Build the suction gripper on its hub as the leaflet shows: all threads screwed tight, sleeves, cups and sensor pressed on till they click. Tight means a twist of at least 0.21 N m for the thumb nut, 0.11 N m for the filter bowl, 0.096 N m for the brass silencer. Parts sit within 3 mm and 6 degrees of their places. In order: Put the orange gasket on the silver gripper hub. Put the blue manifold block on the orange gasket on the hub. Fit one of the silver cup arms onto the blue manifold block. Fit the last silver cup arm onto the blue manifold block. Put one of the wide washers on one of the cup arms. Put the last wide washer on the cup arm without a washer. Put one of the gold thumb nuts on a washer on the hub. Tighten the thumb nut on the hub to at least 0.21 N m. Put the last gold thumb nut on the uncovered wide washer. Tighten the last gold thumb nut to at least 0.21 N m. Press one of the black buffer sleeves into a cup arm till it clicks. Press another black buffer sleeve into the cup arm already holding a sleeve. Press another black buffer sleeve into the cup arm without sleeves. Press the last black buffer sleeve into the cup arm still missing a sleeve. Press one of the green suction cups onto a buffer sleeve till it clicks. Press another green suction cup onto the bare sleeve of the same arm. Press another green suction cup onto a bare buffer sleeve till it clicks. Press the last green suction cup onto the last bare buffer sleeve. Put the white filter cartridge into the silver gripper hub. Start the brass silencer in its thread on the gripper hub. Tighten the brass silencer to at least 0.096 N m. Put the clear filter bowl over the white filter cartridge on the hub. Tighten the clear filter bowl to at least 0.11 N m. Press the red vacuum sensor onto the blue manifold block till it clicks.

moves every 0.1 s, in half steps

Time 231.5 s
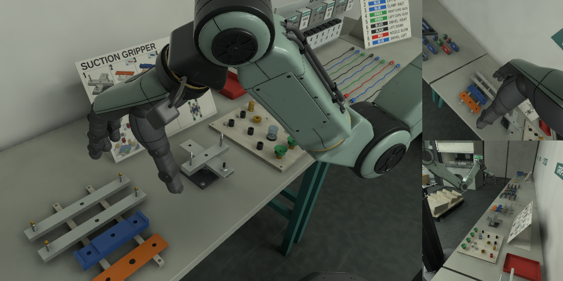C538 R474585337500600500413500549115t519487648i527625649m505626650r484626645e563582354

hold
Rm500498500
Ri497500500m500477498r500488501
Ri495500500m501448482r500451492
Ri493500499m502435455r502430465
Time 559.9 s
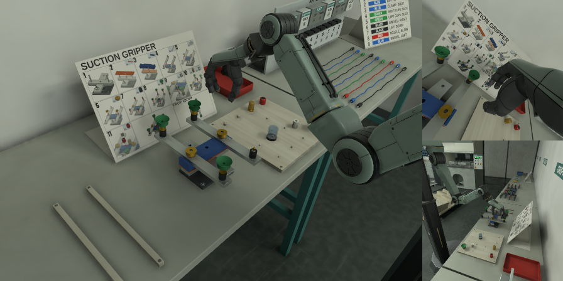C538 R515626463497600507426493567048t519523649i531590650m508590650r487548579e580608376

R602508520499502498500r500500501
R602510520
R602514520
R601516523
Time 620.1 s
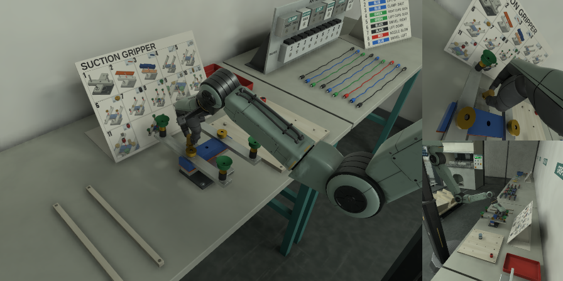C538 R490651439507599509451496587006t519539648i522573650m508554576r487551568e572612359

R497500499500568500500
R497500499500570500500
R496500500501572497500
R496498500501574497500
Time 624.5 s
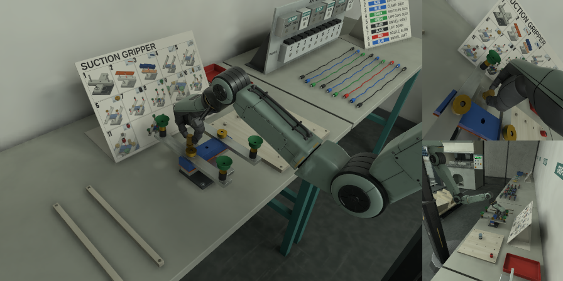C538 R490651439505599510433496574005t518539648i522574649m508553578r487550570e575613359

R497498499500562500500
R497498499502564499500i501491498m500501499r500502499
R497498499501568497500
R497498499501570497500
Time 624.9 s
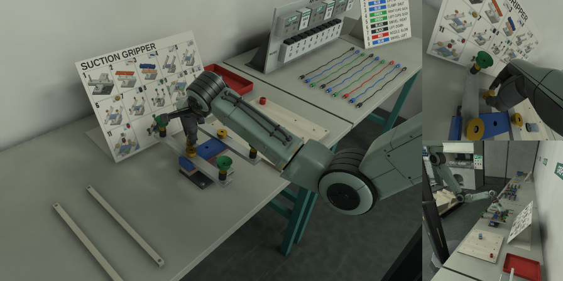C538 R490651439508599507469496595006t518539648i522574650m508554576r487551568e567610359

R498500501501570497500
R498498501500572500500
R498498501500574500500t504509497
R498498501499564498500t501505499i500496499
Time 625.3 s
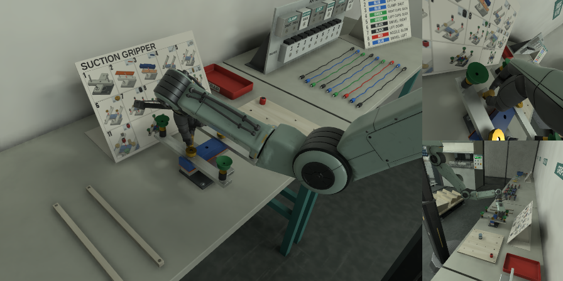C538 R490651439510599501529496596006t518539648i522573650m508554576r487552567e553600364

R498498501499548498500t500501500i500501500
R497498499499530498500t500499500
Ri500501500
Rt501499500i500501500
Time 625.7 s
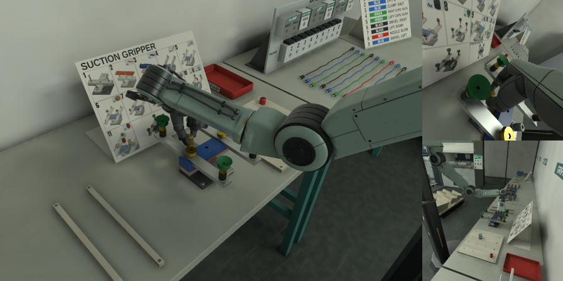C538 R490651439511599498551496586009t518537648i521575650m508554576r487552567e545593368

hold
Rt500499500
R500500500500484500500
R500500500500458500500
R504500498500442500500
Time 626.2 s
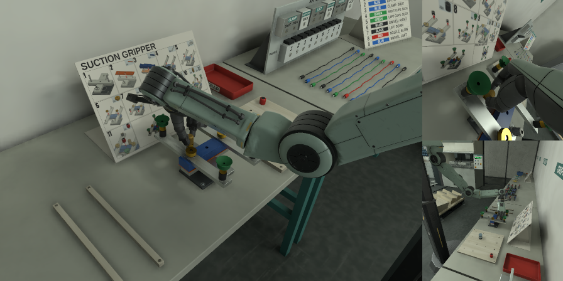C538 R489651439512599499538496593010t518536648i521576650m508554576r487552567e549597366

R504498498500436500500m500499502r500499502
R501500497501430502500t501499500i500501500m500499507r500498506
R501500497501428502500i499501500
R502502499501428502500m500500503r500499506
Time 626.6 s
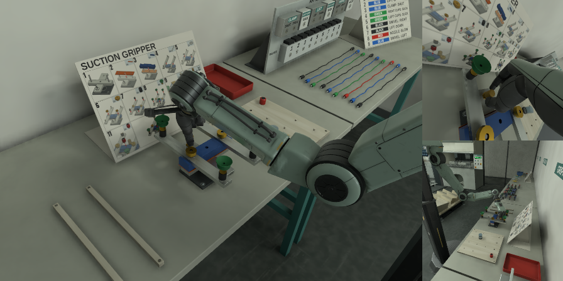C538 R490651439511599505487496599010t519535648i521577650m509553581r487550572e563608360

R502500499501432502500m500500503r500498505
R503500501501436502500r500498505
R503500501501436502500r500499504
R502500499498438501500m499500503
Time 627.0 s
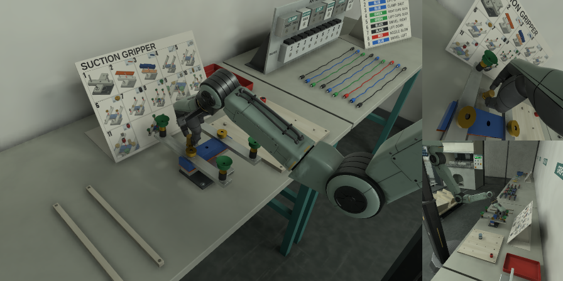C538 R490651439507599511440496580011t519535648i521577650m509553584r487548578e574613359

R502500499498438501500
R500502500499438503500m500500503
R501500502498440501500m500500503
R501500502498440501500
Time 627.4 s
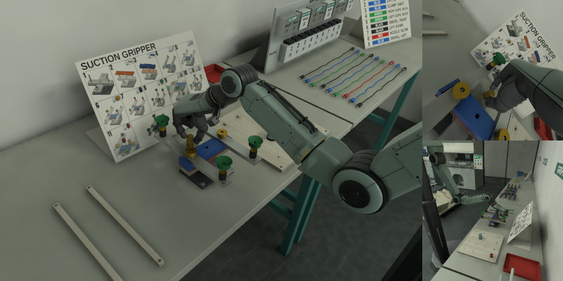C538 R490651439502599513413496549011t519535648i521577650m508553587r487548579e577613363

R503500501498438501500m500500502
R503500501498438501500
R501500502496434500500m500500501
R501500502496430500500
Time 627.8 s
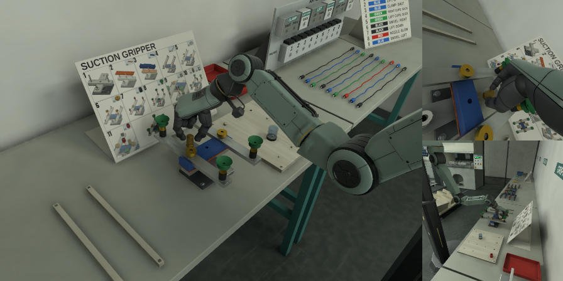C538 R490651439496599512400496503010t519535648i521577650m508553589r487548579e575608372

R501498502498430501500i500498500
R501498502498442501500t500504500i500495500
R500498500497462499500i501495500
R499500498497506499500i501494500
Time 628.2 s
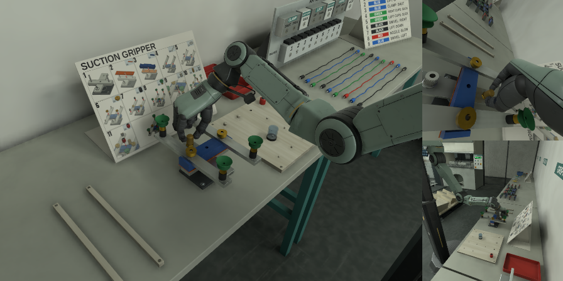C538 R490651439491599509410496456007t519537648i521575651m508553589r487548579e570600383

R501500497497550499500t501501500i501496499
R503500496499568498500t501510497i501489496m500500498r500500498
R501500497500570500500t503518494i503482493m500500496r500500496
R499500498501568502500t503520493i504478492
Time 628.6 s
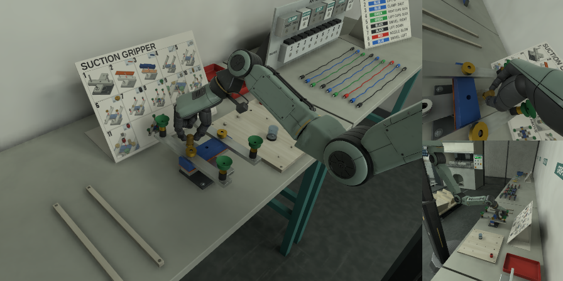C538 R490651439495599510400496491005t519538648i521573650m508553589r487549578e575608372

R499498498500568500500m500500496r500500496
R499498498502566499500t504519494m500500496r500500497
R499498498502564499500m500500496r500500497
R500498500502564499500t507519494m500500496r500501497
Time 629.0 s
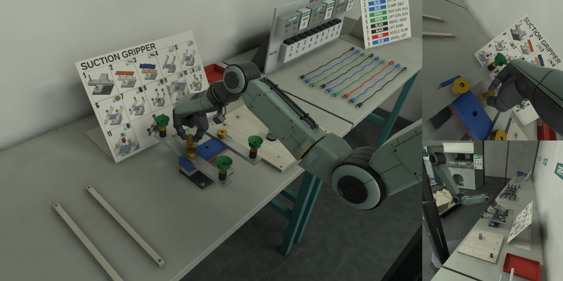C538 R490651439501599511411496545004t515539648i523572650m508553582r487549573e577612363

R500498500502564499500
R500498500502562499500t509520494m500500496r500501497
R501498502502562499500
R503498501502564499500t511520494m500500497r500501497
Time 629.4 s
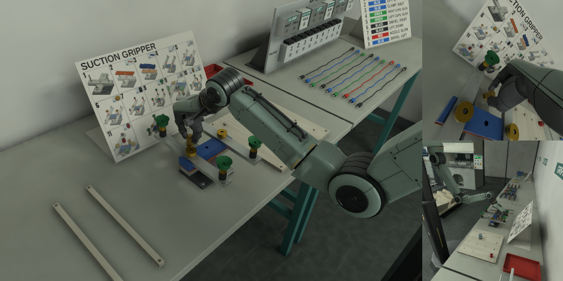C538 R490651439506599510436496577004t514539647i524571650m508553579r487550570e573612359

R502498499502566499500t512520494i501481493m500501498
R503498501500570500500
R504500503499572498500t513520494m500501499r500501499
R506500503501562497500
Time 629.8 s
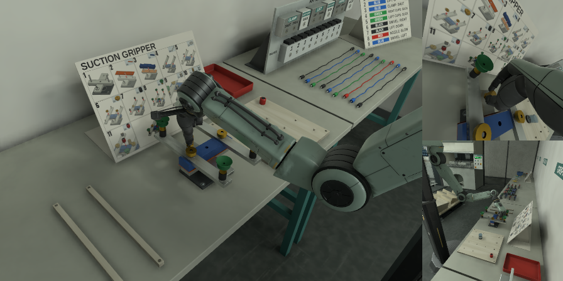C538 R489651439508599506481496598003t520540648i523571650m508554576r487551568e563608360

R510498502501546497500t503516494
R513498500501530497500t496511496
R514498497500516496500t493507497i502484493
R515498494498508496500
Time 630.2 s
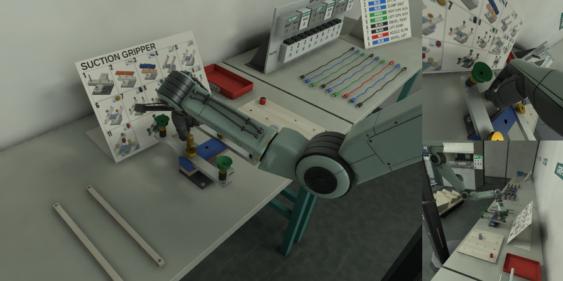C538 R488651440511599504511495599000t529551645i523567649m508554576r487551567e557603362

R515498494
hold
hold
R505496497500500500500
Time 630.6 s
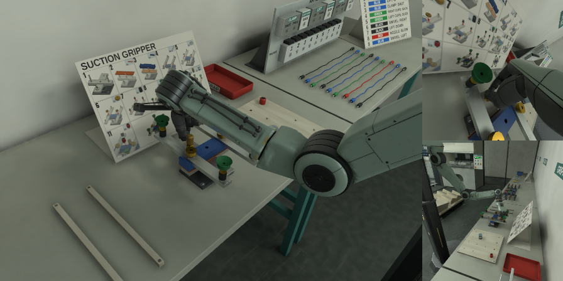C538 R488651440511599503512496599000t529551645i523567649m508554576r487551567e556603362

hold
Rt494508497i502484494
hold
R502498499500500500500
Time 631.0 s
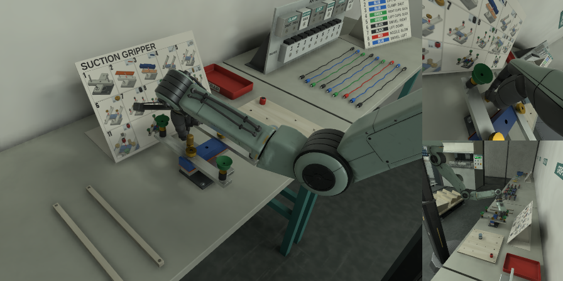C538 R487651440511599503512496599000t528551645i523565648m508554576r487551567e556603363

hold
Rt495510497i502485494
Rt495509497i502486494
hold
